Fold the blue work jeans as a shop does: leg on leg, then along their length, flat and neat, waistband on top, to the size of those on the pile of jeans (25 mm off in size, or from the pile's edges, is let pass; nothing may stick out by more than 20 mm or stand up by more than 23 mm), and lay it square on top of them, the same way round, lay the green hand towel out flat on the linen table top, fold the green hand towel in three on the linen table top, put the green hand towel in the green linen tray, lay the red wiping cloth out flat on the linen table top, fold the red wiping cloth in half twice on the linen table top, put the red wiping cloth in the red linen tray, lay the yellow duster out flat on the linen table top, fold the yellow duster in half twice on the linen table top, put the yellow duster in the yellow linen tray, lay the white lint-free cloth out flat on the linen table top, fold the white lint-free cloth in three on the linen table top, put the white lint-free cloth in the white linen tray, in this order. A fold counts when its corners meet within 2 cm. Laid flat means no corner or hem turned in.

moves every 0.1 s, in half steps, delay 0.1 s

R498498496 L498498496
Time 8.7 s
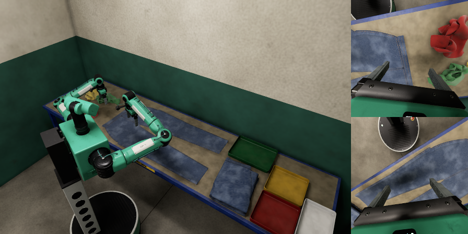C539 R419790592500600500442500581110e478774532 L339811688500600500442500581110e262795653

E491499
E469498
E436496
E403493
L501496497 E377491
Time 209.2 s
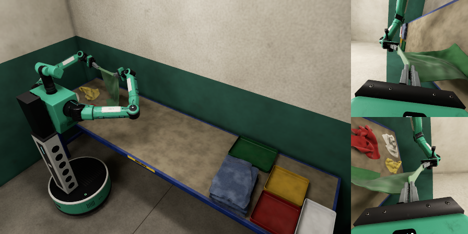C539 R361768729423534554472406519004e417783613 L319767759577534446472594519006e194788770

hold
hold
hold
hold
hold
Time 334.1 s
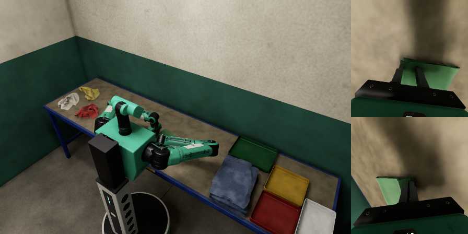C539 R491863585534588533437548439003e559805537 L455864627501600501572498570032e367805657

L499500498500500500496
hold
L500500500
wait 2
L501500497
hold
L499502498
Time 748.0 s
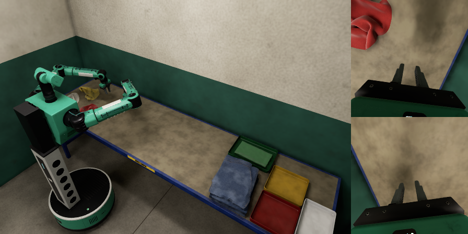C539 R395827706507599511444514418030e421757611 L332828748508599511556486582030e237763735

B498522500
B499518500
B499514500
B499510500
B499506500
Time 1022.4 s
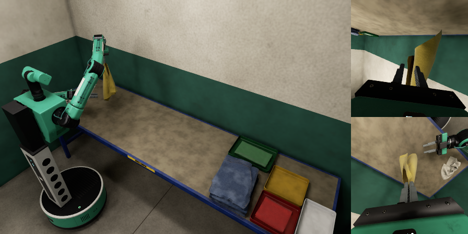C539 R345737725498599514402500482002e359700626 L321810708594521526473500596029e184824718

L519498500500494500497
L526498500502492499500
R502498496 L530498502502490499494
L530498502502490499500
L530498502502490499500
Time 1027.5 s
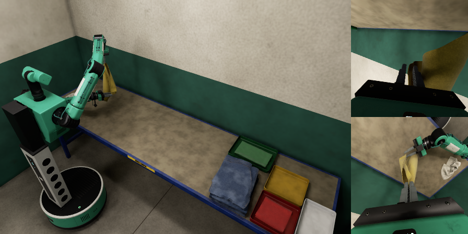C539 R346737725498599514402500482002e359700626 L351812717587517545454500589018e219836712

L498498497500500500495
hold
L499500498500500500495
hold
L499498498
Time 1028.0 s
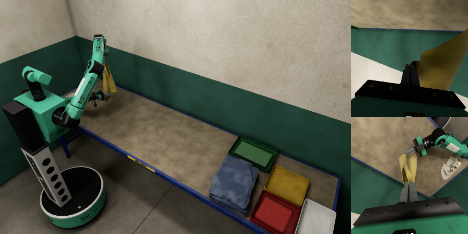C539 R346737725498599514402500482002e359700626 L351812716587517545454500589002e219836712

hold
hold
hold
hold
hold
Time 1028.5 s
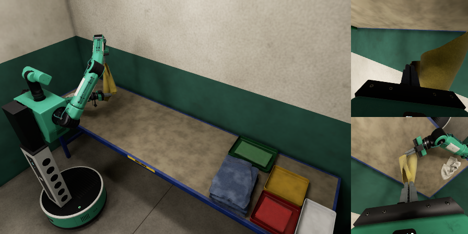C539 R346737725498599514402500482002e359700626 L351812716587517545454500589002e219836712

hold
hold
hold
R505502497502506503500 L494494506503502505500
R512508497503510508500 L490488514508504512500
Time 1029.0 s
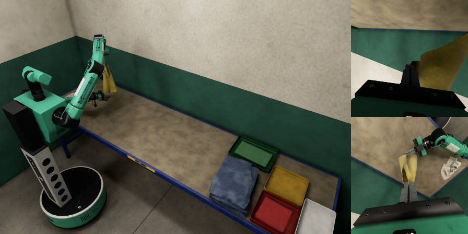C539 R346737725497599514402500482002e359700626 L351812716587518545454500589002e219836712

R519514497503512512500 L487482520509506518500e488444547
R522518497503514515500e539528498 L486480526512508521500
R524518496504516517500e547536498 L484480530513510523500
R524518496504516517500 L481480529511510524500
R524516496504516517500 L481478529511508524500
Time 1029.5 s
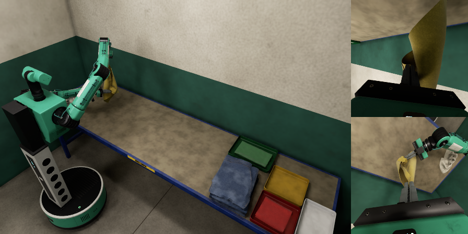C539 R351742725487598518401488495002e368705624 L347808724586529542462483591002e215822723

R521516496504516517500 L483478528513508523500
R522518497504516517500 L483478528513510523500
R524518496503516515500 L481480529513510523500
R525516498503516515500 L481480529513508523500
R522516497504516517500 L481478529512508521500
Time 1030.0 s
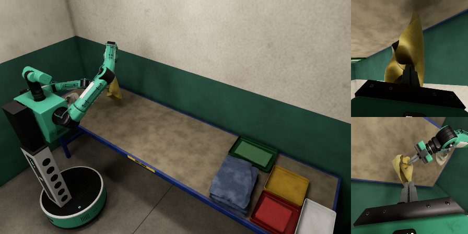C539 R358747725476594523404473509002e376710620 L342803732582542539475466591002e211805732

R522518497504516517500 L480478528512510521500
R522516497503516515500 L481480529513510523500
R522516497503516515500 L481478529513508523500
R522520497504516517500e534538490 L481476529511508524500
R524520496504516517500e534540490 L481476529513508523500
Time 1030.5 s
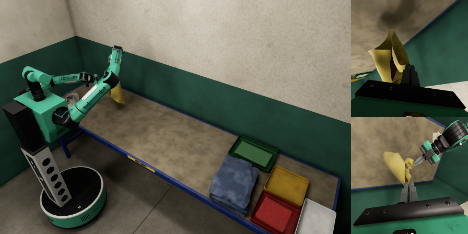C539 R364752725466589530412459522002e384716616 L337797741575554538491452587002e208791736

R524520496504516517500 L484474530513508523500
R522520497504516517500 L482472531513508523500
R522522497503516515500 L481472529513510523500
R521522498503516515500 L481472529513510523500e505454504
R521522498504516517500 L480472532513508523500
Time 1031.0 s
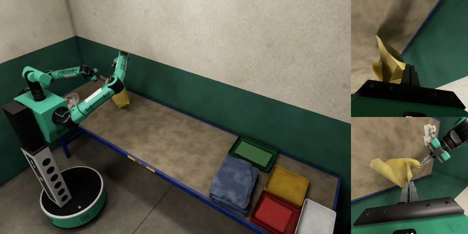C539 R371758725458582539423445533002e392724611 L333791749565565539509442581002e207779738

R521522498504516517500e524538489 L481472529513508523500
R522522497503516515500e526548488 L484472530512508521500
R522522497503516515500 L484470530512508521500
R522522497504516517500 L482470531513508523500
R522522497504516517500 L479472530513508523500
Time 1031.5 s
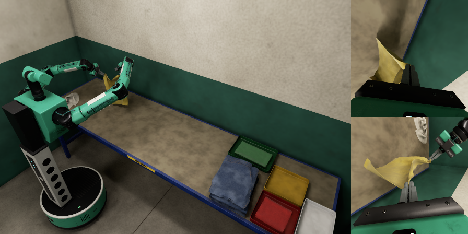C539 R377765725453574547438434542002e399733606 L328784758554573542528438573002e208768739

R522522497504516517500 L480470532513508523500
R521522498505516516500 L480470532513508523500
R521522498504516514500 L481472529513508523500
R518516498503514512500e512534492 L485476524509508518500
R512512497501510509500e511534498 L489482517508506512500e511480498
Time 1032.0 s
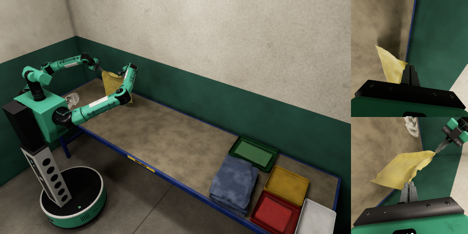C539 R384771725451566557455425548002e404740601 L324776767541578546547438563002e211760738

L494490509504502507500
hold
hold
L496498498
R499498498
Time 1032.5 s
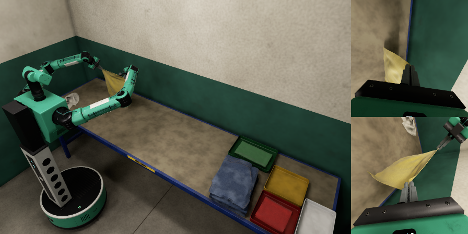C539 R385773725451564559458423549002e405744599 L323775769539579548550439561002e212757738

hold
R497498499
hold
R497498499
hold
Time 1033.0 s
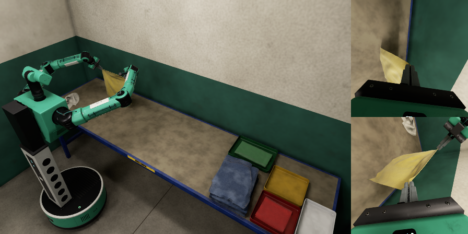C539 R385773725451564559458423549002e405744600 L323775769539579548550439561002e212757738

hold
hold
hold
hold
hold
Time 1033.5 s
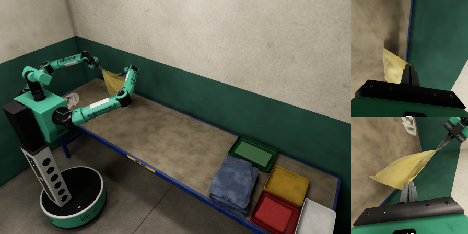C539 R385773725451564559458423549002e405744600 L323775769539579548550439561002e212757738

hold
hold
hold
hold
hold
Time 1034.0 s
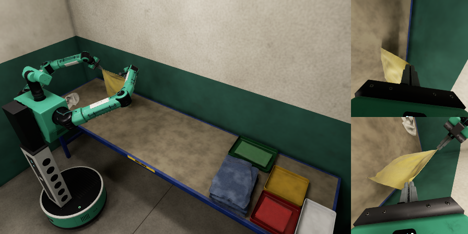C539 R385773725451564559458423549002e405744600 L323775769539579548550439561002e212757738

hold
hold
hold
hold
hold
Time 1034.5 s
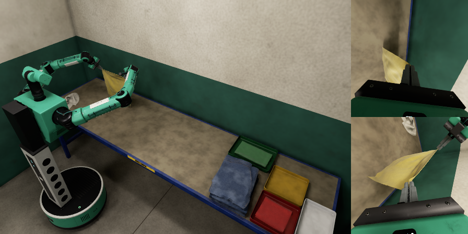C539 R385773725451564559458423549002e405744600 L323775769539579548550439561002e212757738

hold
hold
hold
hold
hold
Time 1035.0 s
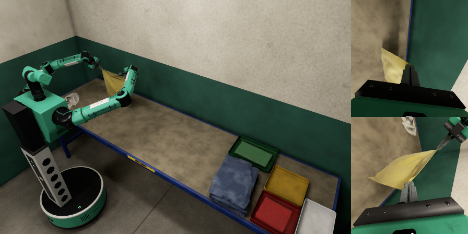C539 R385773725451564559458423549002e405744600 L323775769539579548550439561002e212757738

hold
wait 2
R503504505500504500500 L502500506
R509512513500508500500 L507504514
R515520519500510500500 L512508521
R517524522500512500500 L515508523
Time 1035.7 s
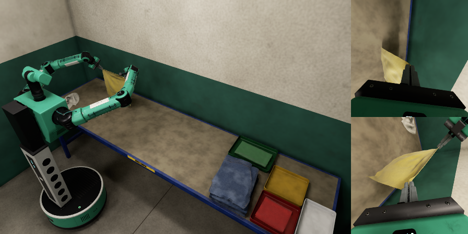C539 R385774726452564560459423550002e405745601 L323775770539579548550439561002e213757738

R517526522500512500500 L517506525
R516524521500512500500 L514508524
R518526520500514500500 L512510521
R515530519502514499500 L509514518
R508534512502508499500e497512514 L506520513
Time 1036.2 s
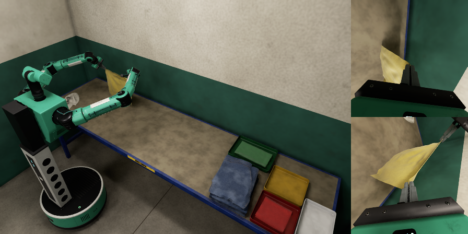C539 R391782733459564565466423554002e404747604 L328778777539579547550439561002e217759738

R502536503500504500500 L503528508
R498536497 L497530499
R494534492 L493530493
R489532483500498500500 L487530484
R485526477500496500500 L483526478
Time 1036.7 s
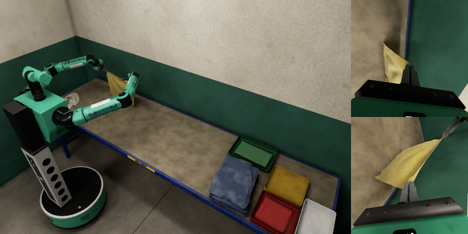C539 R392792735461564567468423555002e405751605 L329786779539579548550439561002e218763738

R480518470500496500500 L479518471498500501500
R478512467500494500500e507502481 L475512466e479502502
R477508465499492498500 L474506464498500501500
R475504466499492498500 L474506467
R475506466500494500500 L475508466497500502500
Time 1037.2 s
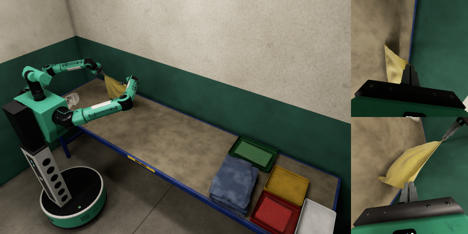C539 R387797728458564565465423553002e407753599 L324791771539579547550439561002e211765739

R478508467500494500500 L476506468
R478510467500494500500 L475506466
R477510465500494500500 L475510466499500503500
R476512468498494501500 L476514468
R479516468497492499500e502504489 L479518471498500501500
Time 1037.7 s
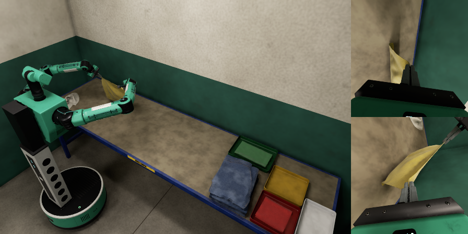C539 R381800719455564562462423551002e409754592 L318794762538580546551441562002e206766739

R481520472499492498500e502504492 L480522473e484508498
R482522473499494498500 L480524473
R480522473499494498500 L480524473
R481522472499494498500 L480526473
R482524473499494498500 L479526475498500501500
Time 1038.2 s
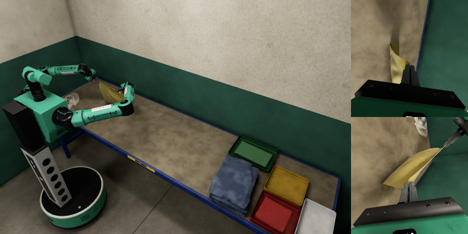C539 R376806712451565559458424549002e410756587 L313800755537581546551441562002e201769738

R482524473499494498500 L481526474
R482522473497494499500 L481526474
R482524473497494499500 L481526474
R481524474499494498500 L481524474
R481522474e501504494 L482524476498500501500
